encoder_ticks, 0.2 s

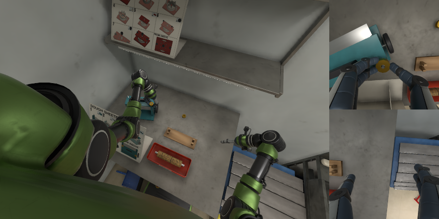R joints 12 6 97 41 -106 75, 518 -240 1029, 17 0 -98, 17 -98 3, 126, tips 0 -75 146, 12 74 147, -12 74 147. L joints 23 26 67 36 -113 66, 570 365 1022, 0 0 -100, -16 -99 0, 22, tips 0 20 145, 12 -20 146, -12 -20 146. Torso joints 842. Base. Head 26 57. Camera 97 30 1834, 49 24 -84, 44 -90 0
2188,2114,3149,2509,842,2896,126,0,-75,146,12,74,147,-12,74,147,2312,2344,2815,2459,764,2799,22,0,20,145,12,-20,146,-12,-20,146,842,0,0,2048,2342,2699

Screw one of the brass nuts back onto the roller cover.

2187,2114,3149,2509,842,2896,126,0,-75,146,12,74,147,-12,74,147,2313,2346,2813,2458,765,2799,24,0,21,145,12,-22,146,-12,-22,146,842,0,0,2048,2340,2699
